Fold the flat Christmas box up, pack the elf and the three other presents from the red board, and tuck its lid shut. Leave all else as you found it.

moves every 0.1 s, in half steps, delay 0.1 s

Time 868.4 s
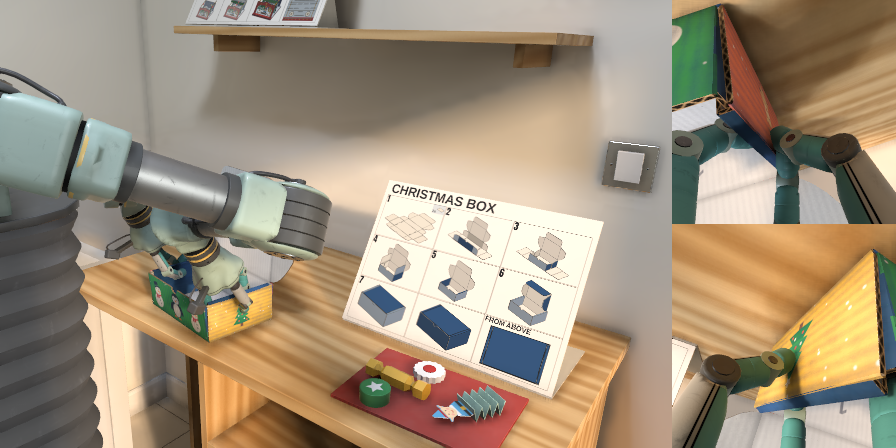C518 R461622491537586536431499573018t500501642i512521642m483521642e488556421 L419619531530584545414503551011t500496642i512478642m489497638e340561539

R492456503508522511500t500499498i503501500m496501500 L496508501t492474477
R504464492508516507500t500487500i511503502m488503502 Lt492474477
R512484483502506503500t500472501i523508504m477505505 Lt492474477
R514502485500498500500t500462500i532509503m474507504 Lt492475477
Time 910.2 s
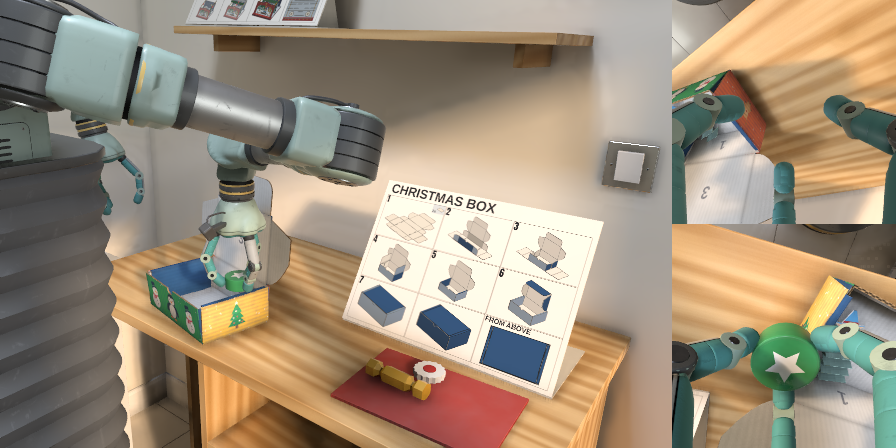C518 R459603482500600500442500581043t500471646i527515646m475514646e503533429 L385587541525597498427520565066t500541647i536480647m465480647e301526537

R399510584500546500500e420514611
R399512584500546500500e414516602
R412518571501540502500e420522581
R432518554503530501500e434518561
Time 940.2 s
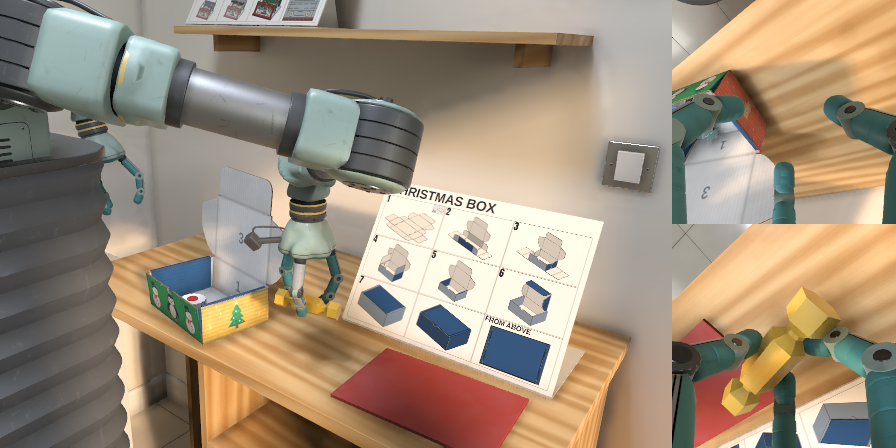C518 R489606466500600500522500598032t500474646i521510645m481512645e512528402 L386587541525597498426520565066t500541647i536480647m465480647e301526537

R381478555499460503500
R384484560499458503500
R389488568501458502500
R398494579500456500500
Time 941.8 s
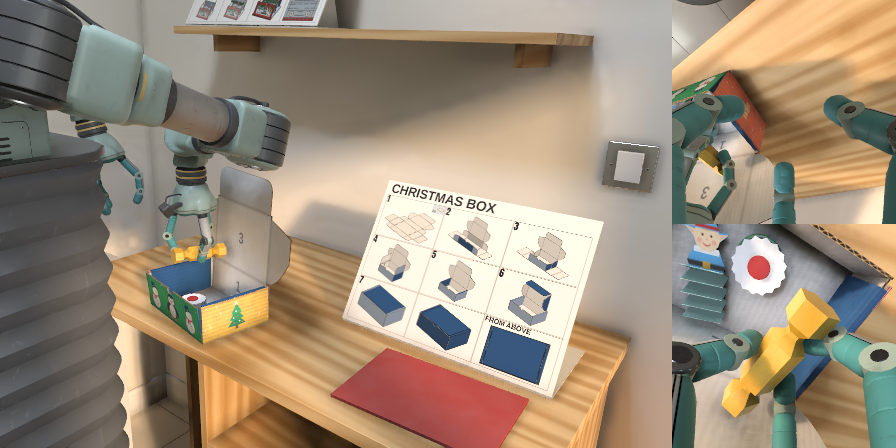C518 R431608522500600499433501574032t500474646i521510646m481512645e471537465 L385587541525597498427520565066t500541647i536480647m465480647e301526537

hold
hold
R501496497
hold
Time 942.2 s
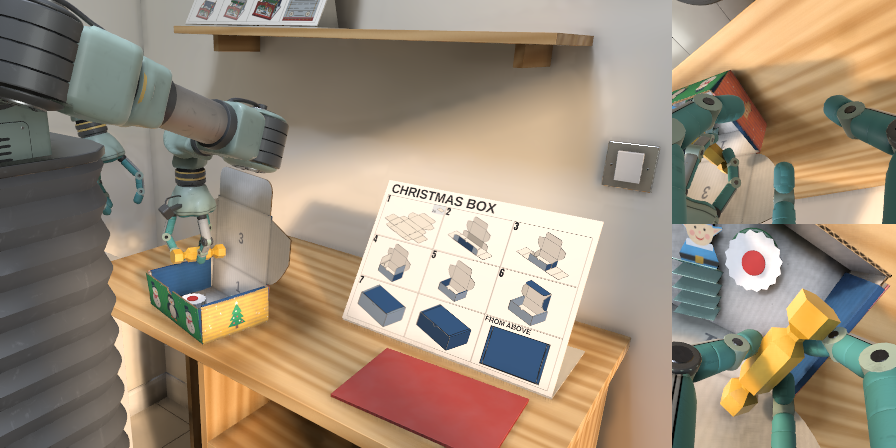C518 R431608522500600500433500574032t500474646i520511645m480511645e470538465 L386587541525597498427520565066t500541647i536480647m465480647e301526537

R502496496
R504496495
hold
hold
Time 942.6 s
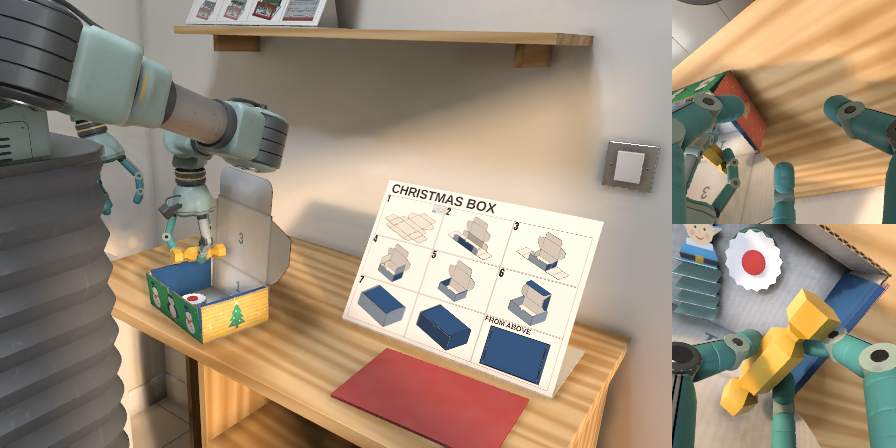C518 R431608522500600500433500574032t500474646i520511645m480511645e471538465 L385587541525597498426520565066t500541647i536480647m465480647e301526537

hold
hold
R500532496
R500566496
R499596494
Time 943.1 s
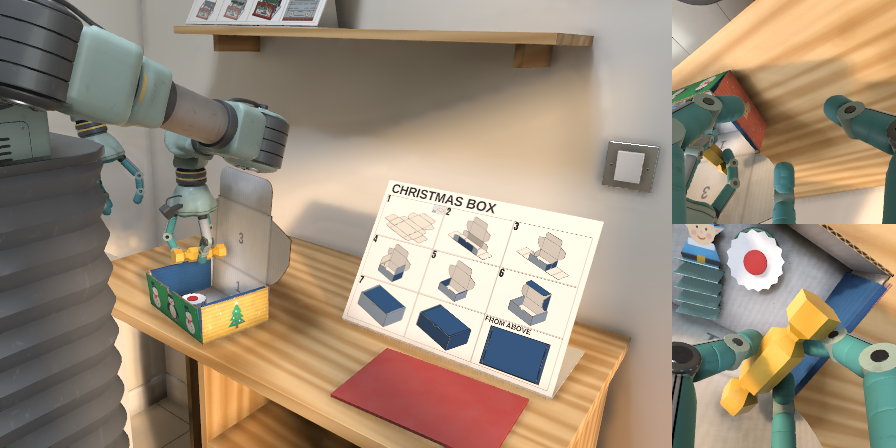C518 R431609523500600500433500574032t500474646i520511645m480511645e470538465 L385587541525597498427520565066t500541647i536480647m465480647e301526537

R500596496
R501576495
R501550495
R501528497
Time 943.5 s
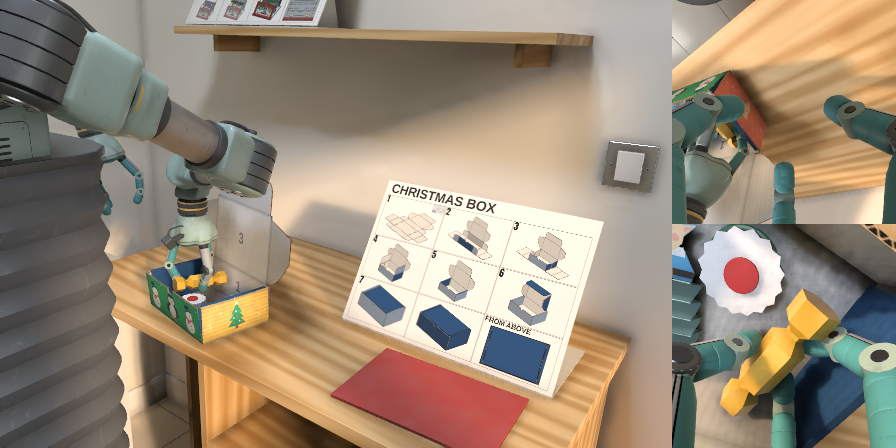C518 R431625522500600499433500574032t500474646i520511645m480511645e465548463 L385587541525597498427520565066t500541647i536480647m465480647e301526537

R500520496
R501512497
Rt500506498i498497499m501498500
Rt500502500i499499500m500499500
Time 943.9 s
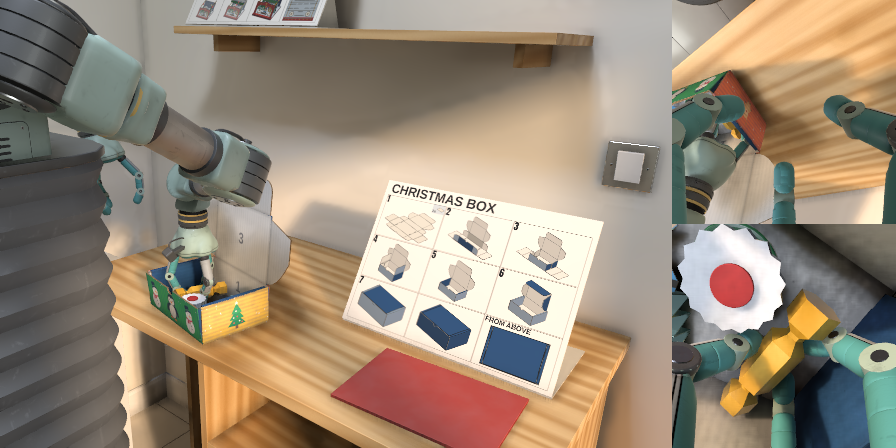C518 R431630522500600500433500574032t500474646i520511645m480511645e463551462 L385587541525597498427520565066t500541647i536480647m465480647e301526537

Rt500499500i501500500m499500500
Rt500498500i502501500m498501500
Rt500497500i503501500m497501500
Rt500496500i504502500m496502500
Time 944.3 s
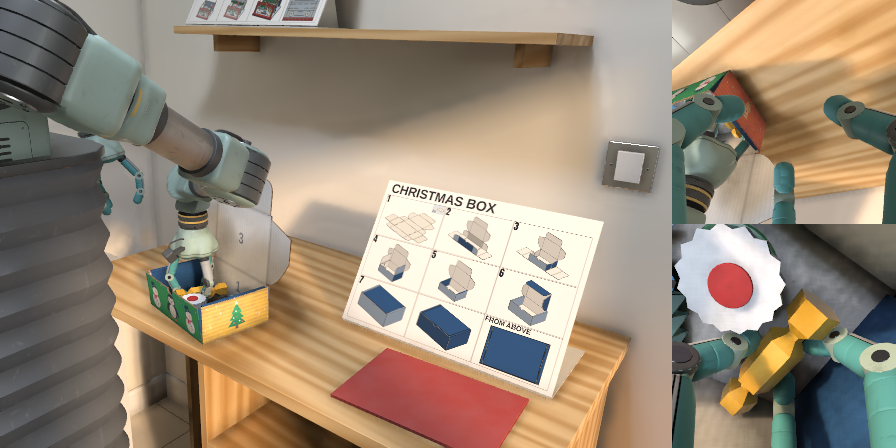C518 R431630522500600500433500574034t500472647i521512646m479512646e463551462 L385587541525597498427520565066t500541647i536480647m465480647e301526537

Rt500494500i507504500m493504500
Ri506504501m493504501
Ri505504501
hold
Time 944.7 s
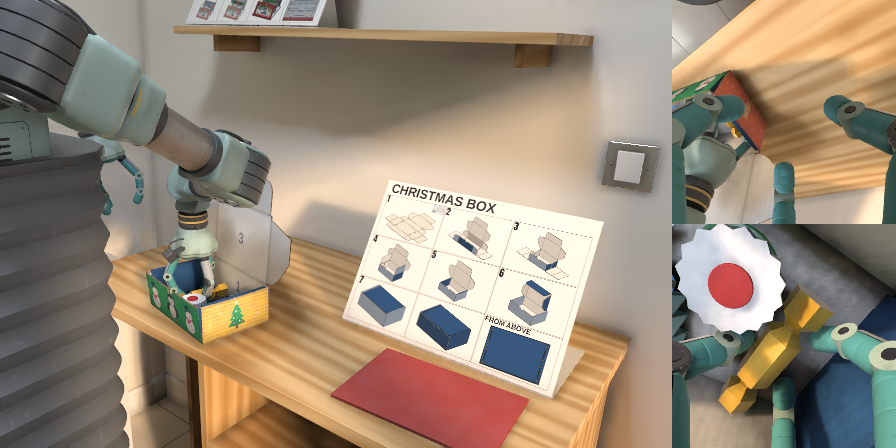C518 R431630522500600500433500574048t500466647i527515646m473515646e463551462 L385587541525597498427520565066t500541647i536480647m465480647e301526537

Rm499501500
Rm499501500
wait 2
R500458496
R500420496 L505492492
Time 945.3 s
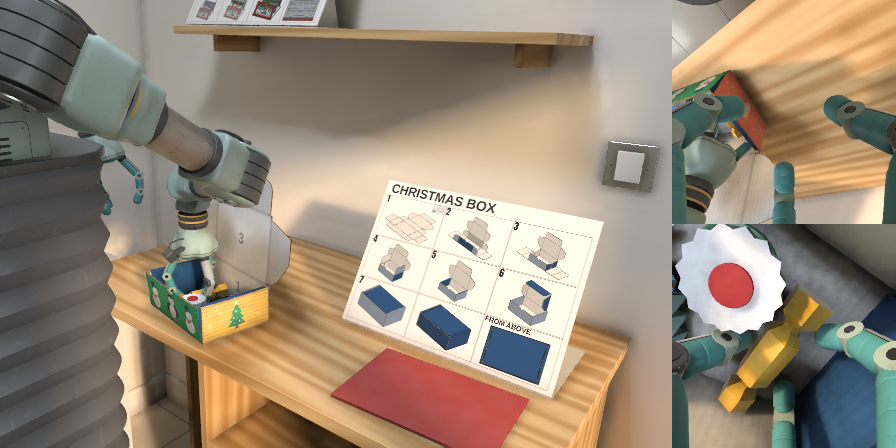C518 R431629522500600500433500574053t500465647i530517647m470517647e464550462 L385587541525597498427520565066t500541647i536480647m465480647e301526537

R501384497 L530468475
R504378491 L558438453503502501500
R518392468501500502500 L581418437512512500500
R537416441503500505500 L589410430521524499500t500497500i497501500m502501500
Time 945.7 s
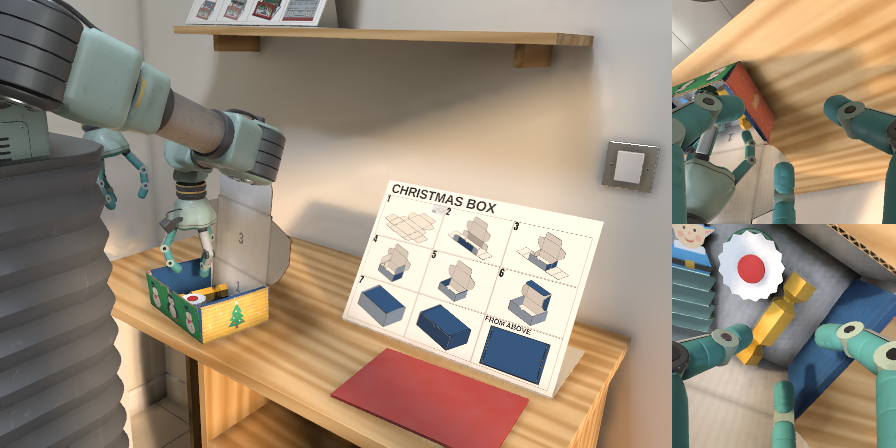C518 R431612522500600501433500574053t500465647i530517647m470517647e469542463 L391582537525597498427520565066t500541647i536480647m465480647e305524539

R554450412512500512500 L588412429528532500500t500492498i490505498m510506497
R565476394519500519500t500501500 L589412430531536500500t500497500i497501500m503502500
R568494384523500523500 L596420438533536501500t500498500i498501500m503501500
R570500383526500524500 L605430446533538501500t500489498i488507497m512507497
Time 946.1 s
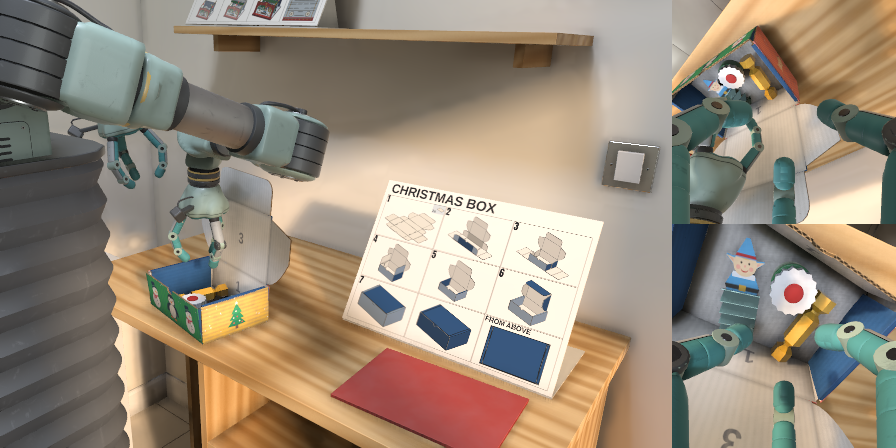C518 R440604508493599508433489574053t500466647i530517647m470517647e486538452 L406567526526596509440508580055t500536646i530482646m470483646e323516545

R568502384527500526500 L619446461532538499500t500497500i498501500m502501500
R568502384527500526500m501500500 L629462479532538499500t500497501i498502501m503501501
R568500387525500522500 L634480494532536499500t500497500i497502500m503502500e633508476
R565500394522500517500 L634492506532536499500t500485495i482511493m518511492e618528471
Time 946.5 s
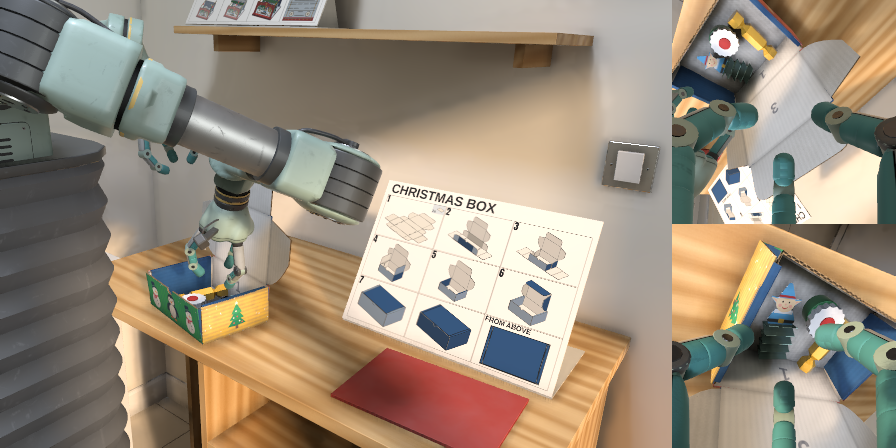C518 R453604486477594525437466570052t500466647i530517647m471517647e505543412 L430558521529593523462489592042t500530646i525485646m476486646e353508544

R544498425514500512500 L633500511525528499500t500496499i495503499m505503499e608536466
R521498462 L626502516518520499500t500504502i505497503m494497503
L587502513510510497500t500507503i510494504
L543502509
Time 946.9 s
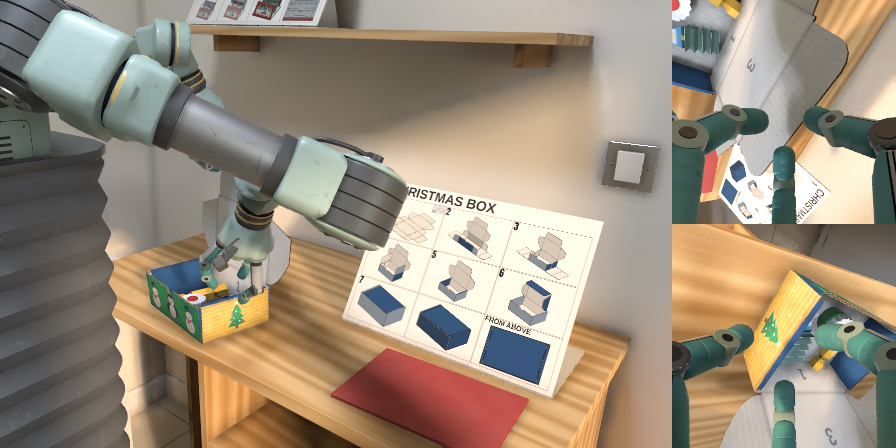C518 R459604477472591532439458567052t500466647i530517647m471517647e507542397 L450558523532590529475478594034t500527646i521488646m479488646e368511539

hold
Lm499499500
hold
hold
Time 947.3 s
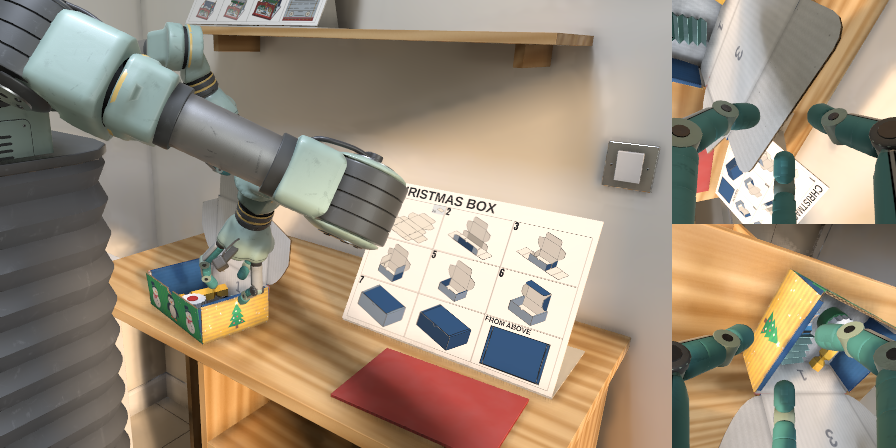C518 R459604477472591531439458567052t500466647i530517647m471517647e507542396 L454558524534589530475478594041t500528646i525485646m475486647e372513538

hold
R497500499
R496500500
hold
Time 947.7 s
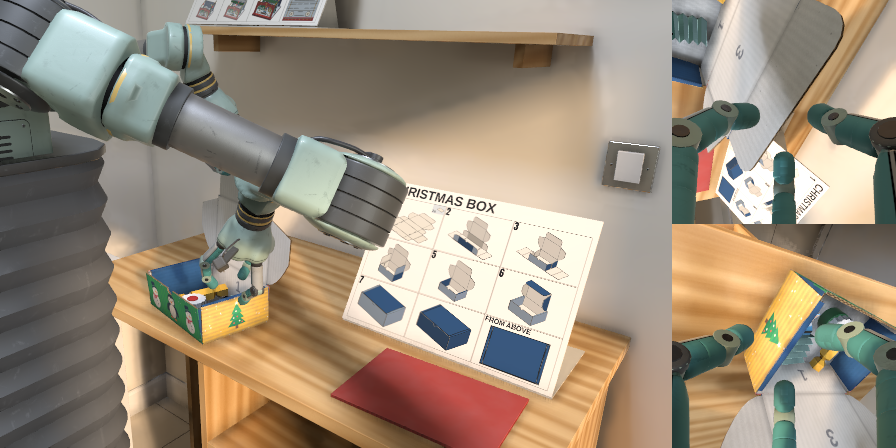C518 R459604477472591531439458567052t500466647i530517647m471517647e507542396 L454558523534589530475478594041t500528646i525485646m475486647e372513538

R495498499
hold
hold
hold
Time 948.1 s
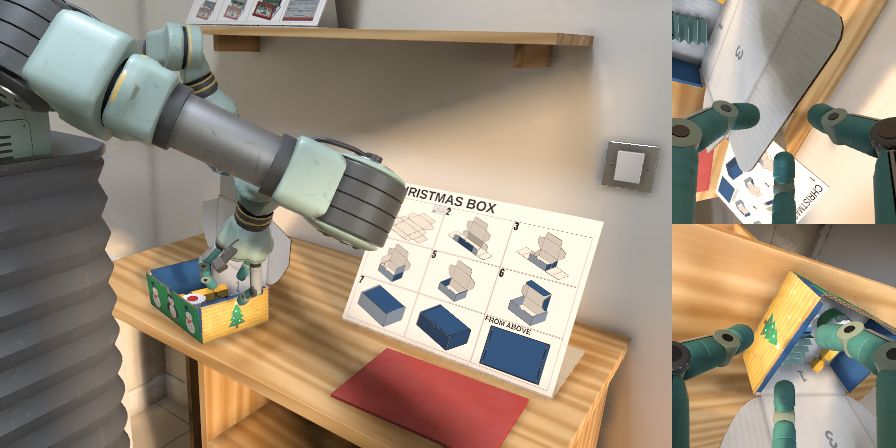C518 R459605477472591531439458567052t500466647i530517647m471517647e507542396 L454558524534589530475478594041t500528646i525485646m475486647e372513538

R487528513 L507522508499500503500
R477558523 L516546516496498505500
R475564524 L518556519
R486546515 L514544515t500496500i497502500m504502500
R492528507 L503524505t500495500i496502500m505503500
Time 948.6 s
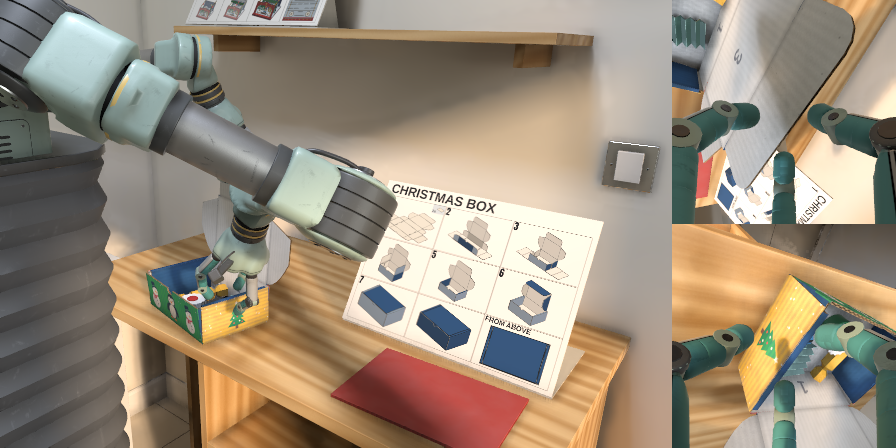C518 R456612480472591531439458567052t500466647i530517647m471517647e504547400 L456565525532590529475479594041t500528646i525485646m475486647e373517536

R494520501 L495508496t500495500i496502500m505503500
R495514499i499500500 L491500493t500495500i496502500m505503500
Lt500496500i496502500
Rm500499501 Lt500499500i499501500m502501499
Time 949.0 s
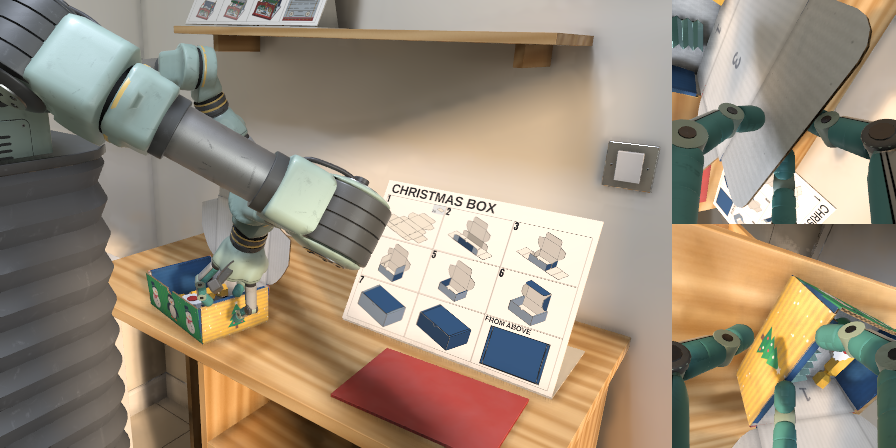C518 R456615481472590532439457567052t500466647i529518646m471518646e503549400 L457568526532590529475479594030t500522647i521488647m480489647e373520536

Ri500498501m500498501 Lt500494498i493504497m508504497
Lt500488495i485509493m516509492
R496512500496498498500m500498501 Lt500482491i478513487m522513486
Lt500484491i480512487m520512486
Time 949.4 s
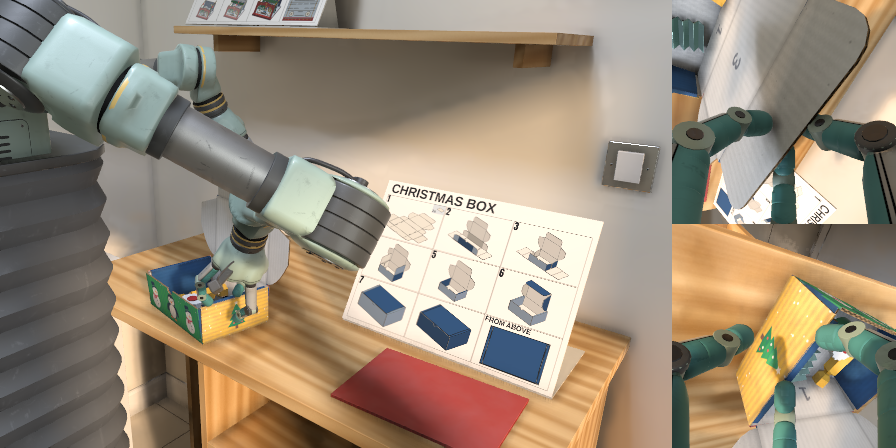C518 R456615481471590533440456567052t500466647i530517646m471518646e503549400 L456568526532590529475479594012t500515644i513492644m489493644e373520536

Lt500493496i487508492m510505494
Ri499498501m499498501 Lt500498500i492505496m504501499
L496496500503500498500t500502502i497501499m499498501
Ri498498501 L488498491512500488500t500503502i499500500m498497502
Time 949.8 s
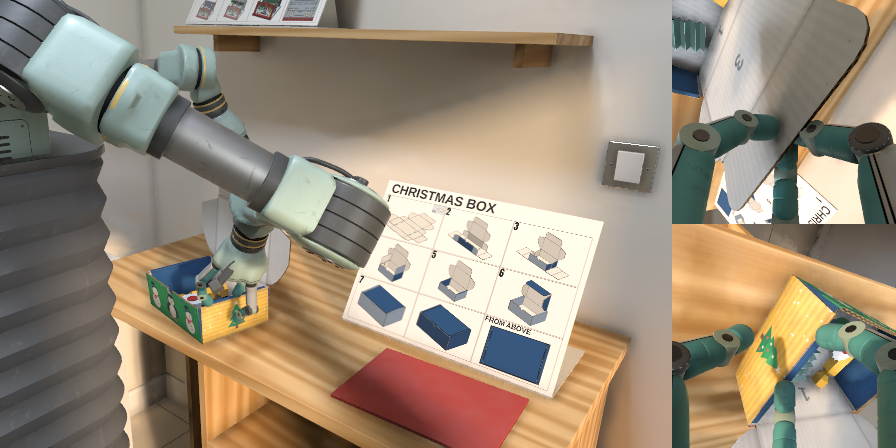C518 R456615481471590532439457566052t500466647i530517646m471517646e503549400 L456568526532591528475479595004t500510643i511494643m494498642e373520536

L478502483522500478500
Ri498498502 L468508475528500469500t500500501i497502500m501499501
Rm499498502 L464512470531500465500i498501500m501499501
L464522470531500465500m501499500
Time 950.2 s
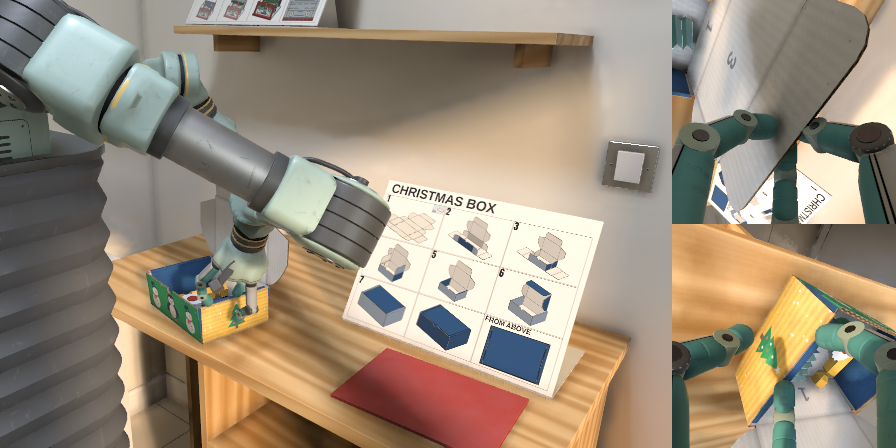C518 R456615481471590532439457566052t500466647i529517646m471517646e503549400 L454568524540584537473472592008t500513644i512493644m491496643e370523537

R496514500i499498501 L466530471531500465500
L470540474531500465500
L472548477530500464500
L477556481530500464500
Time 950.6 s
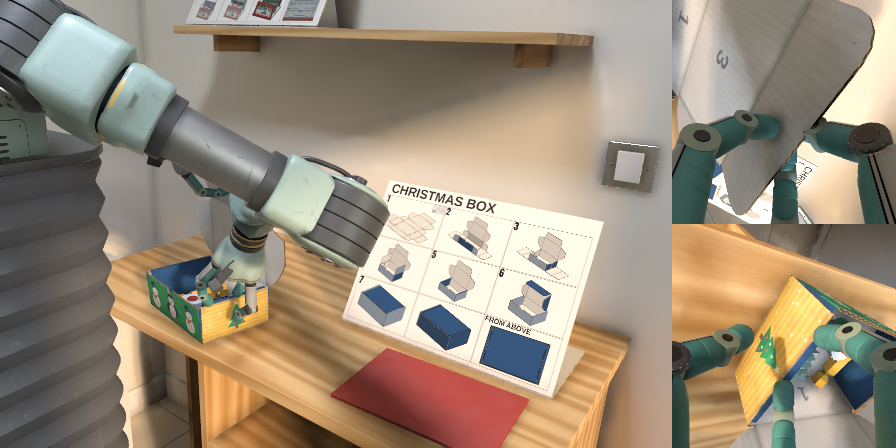C518 R456615481471590532439457566051t500466647i529517647m470517647e503549400 L449570519556565551466461586008t500514645i511493644m492496644e364533536

Rm499499500 L479556485531498463500
Rm499499500 L484562489532498464500
L490564495534498463500t500497499i497502500m502500500
Ri500498500 L498566501532500464500i497502499m504501499e492556472
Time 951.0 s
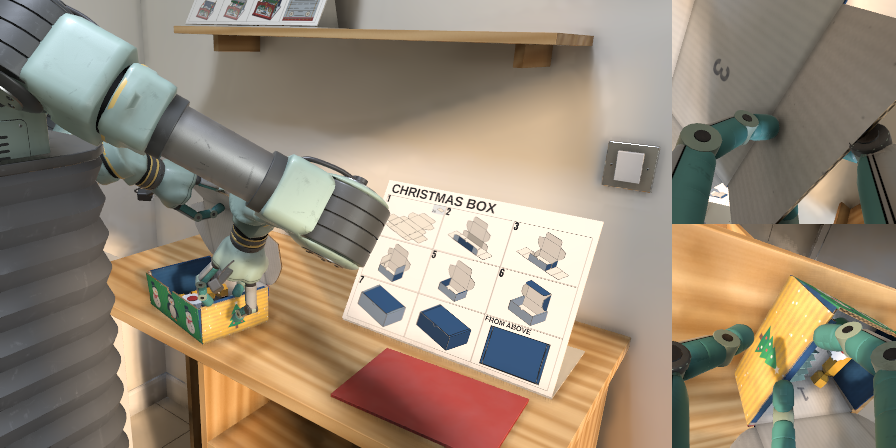C518 R456615481471590532439457566051t500466647i529517647m470516647e503549400 L446578517567542561457455578007t500513645i511494644m491496644e359548531

L505562504531502465500t500496498i496502498m505501498e502546473
L503556505520502479500t500496499i499500500m505499499
Rm501499501 L501548506t500494498i499500501m506498499
Ri502498501 L496528505487500513500t500491497i498500500m508497498
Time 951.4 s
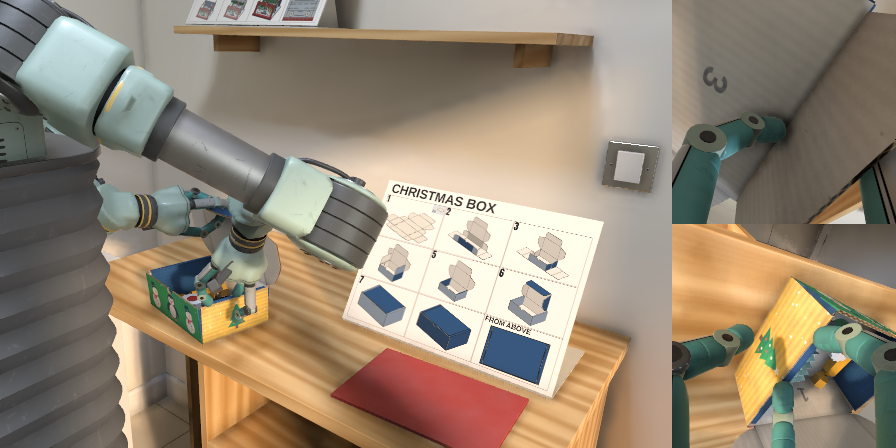C518 R455615481471590532439457566052t500466647i527517646m469517647e503550401 L447582516573514567447450568007t500516646i507497642m489501644e358556527

Rm502499501 L492508502473500525500t500490496i497501499m509498497
Ri503498501m503499501 L490488503465500535500t500489495i496502498m510498496
L493474504465500535500
R496514500 L497472502473500528500t500496498i501500500m503498499
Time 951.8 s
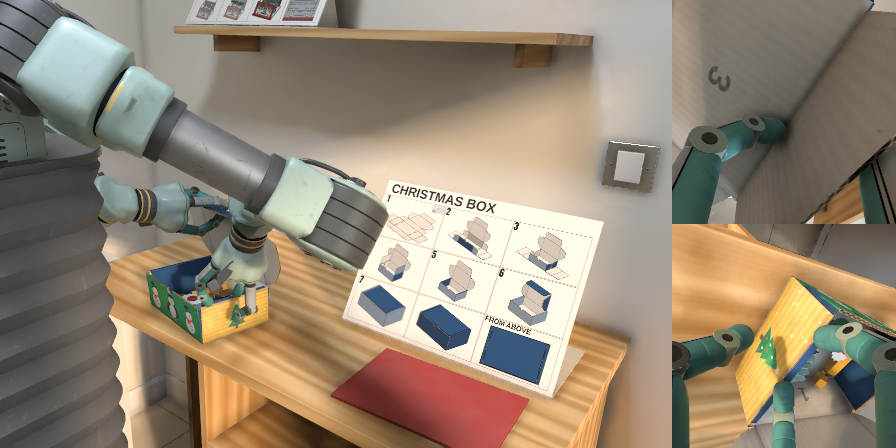C518 R456615481471590533439457566052t500466647i529517646m471517647e503550400 L446582516571526565451451572006t500515646i507496643m490500644e358554528

L492468495482500517500t500502500i505498502m497495501e508474514
L472454477487500513500t500516502i515493503m484488503e503490505
Rm498499501 L456438461488500512500t500519502i517491502m481486503e501504497
Ri499499501 L459448466492500510500t500517501i513493501m484489502
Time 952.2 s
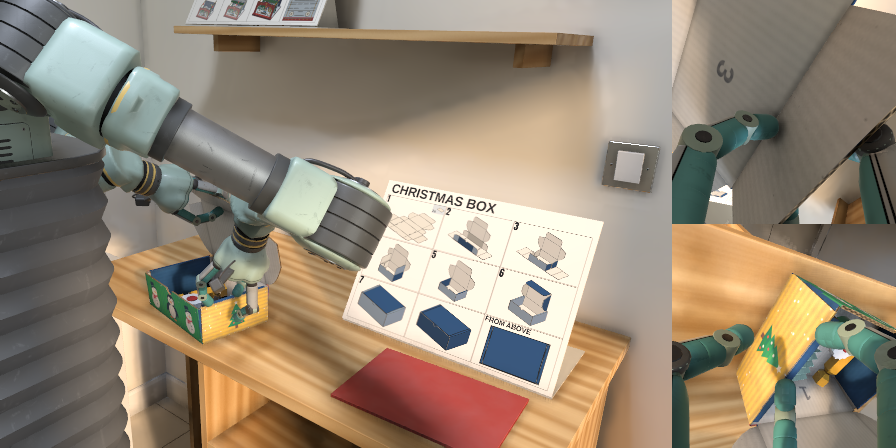C518 R456615481471590532439457566051t500466647i531517646m473517647e504550400 L445578515566544561458455579016t500518646i514492645m487494645e358550531

Ri499499501 L476470479t500511500m493495501
Lt500505500m499499500
Ri499499501m499498500 L497498499500500500500t500499499i498501499m503501499
L498498501t500489497i489507496m512507495
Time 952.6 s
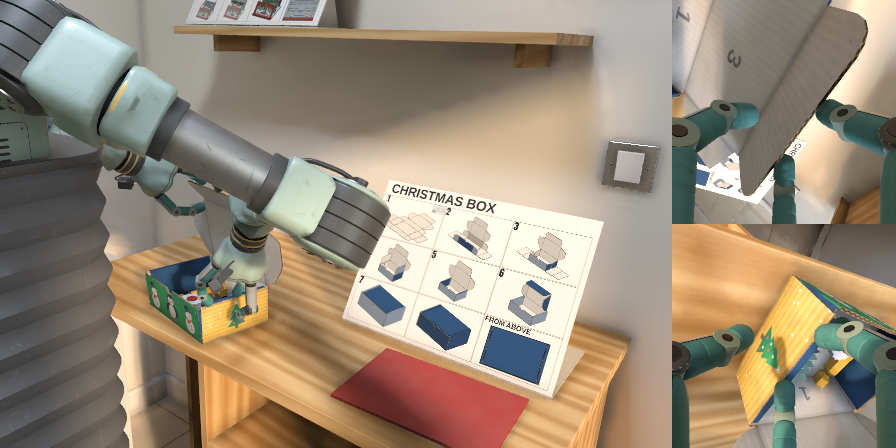C518 R456615481471590532439457566052t500466647i530517646m471517647e503550400 L440571511564549559460456580049t500535647i526485646m473485647e358552530

Lt500481494i479512491m521512490
Rm499498501 Lt500479492i476514487m525514486
Lt500506503i510494504m491494504
L497500502i519489508m481488509
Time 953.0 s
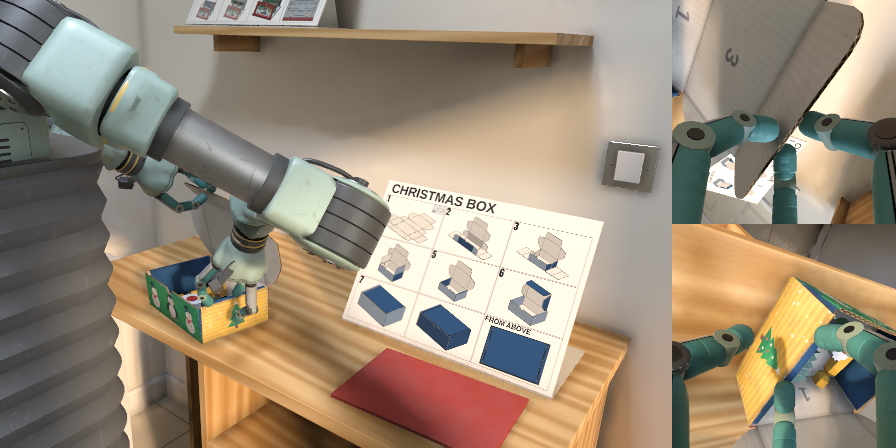C518 R456615481471590532439457566052t500466647i529517646m471517646e503550400 L440571511565549559460456581009t500517641i508496639m489495639e358552530

Lt500514506i520488508m479485509
Rm499497501 Li508495502m487490503
Li502499500m499499499
Lm504503499
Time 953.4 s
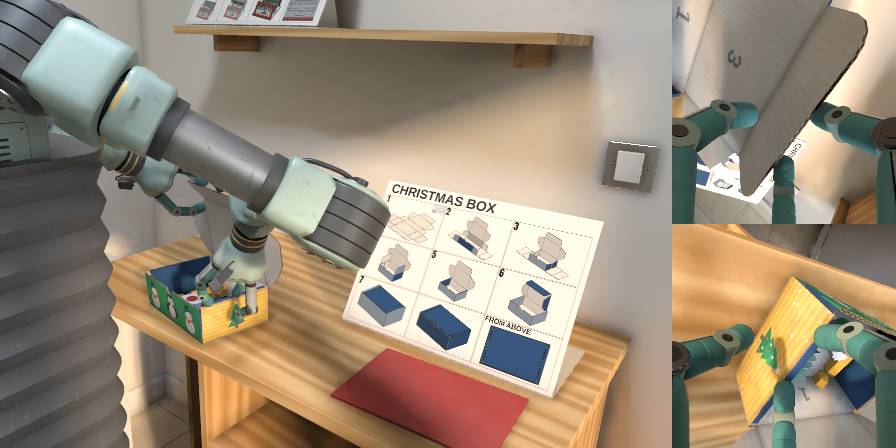C518 R456615481471590532439457566052t500466647i529517646m471517646e503550400 L440571511565549559460456581049t500531647i527484647m469482648e358551530

Lm505504499
Ri500499502 Lt500499499
R509492495501500497500t500502500i497498500m503498500 L476492510494500501500m502501499
R530452484505496497500t500506498i492496498m508495498 L441484526485502502500
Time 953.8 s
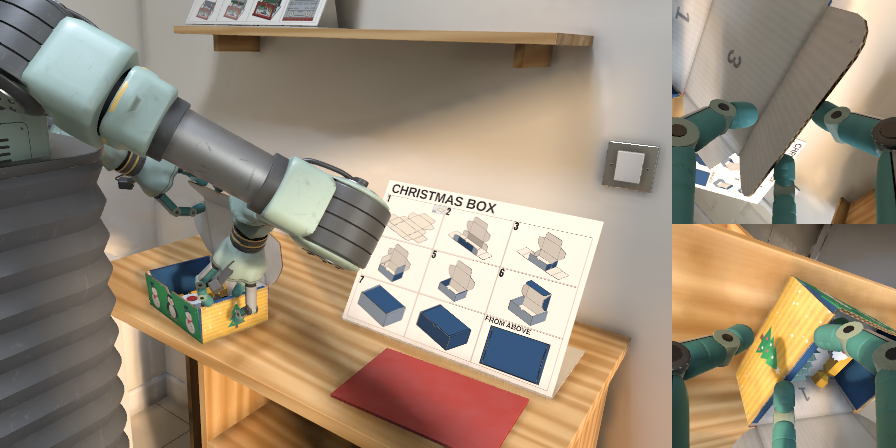C518 R456615481471590532439457566052t500466647i529517646m471517646e503550400 L440571511565549559460456581046t500531647i527485646m472484647e358551530

R556412481514492496500t500511497i487492495m514492495 L412484548468504505500e377448552
R575382481525486495500t500499500i502501500m499501500 L405492564449508507500e332442549
R580378482530484496500t500496502i506503502 L415502576436510510500e315432538
R584380485535482496500 L432504589432512511500t500499500e323426524
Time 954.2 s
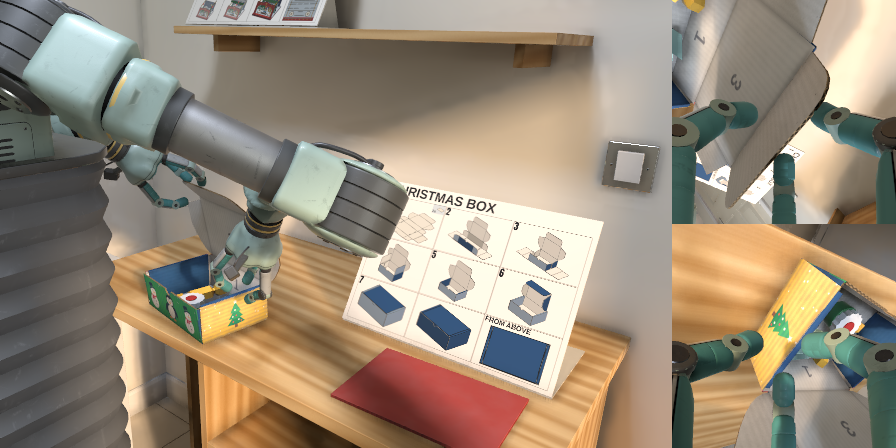C518 R464604479471588537436453561033t500474645i520512644m480511644e508542393 L429571518564560549463468587045t500530646i527485646m474485646e341545537

R586384493535482496500t500499501i502501501m498501501 L447502599431512509500
R589392500535480496500 L458502609431512509500
R579416523530482496500t500502500i498499500m501499500 L465500612430510507500
R551468558522488498500t500501500i499500500m501500500 L467500613430508507500t500501500
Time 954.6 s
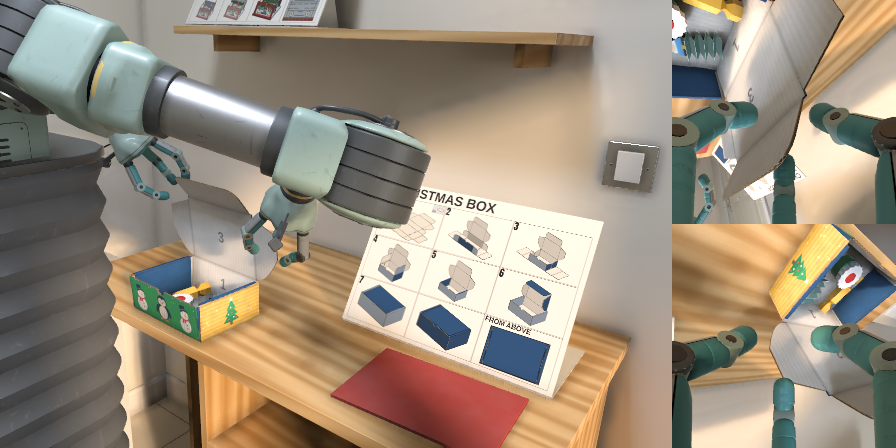C518 R481582478468579552428444541046t500469647i527515646m473515646e511528377 L418573535560579512471508595044t500530646i527485646m473485646e312529540

R520514584513492499500 L471502608434508507500e508488505
R500528570 L481508597439510506500e544514507
L489516583443510506500
L511526561451510504500
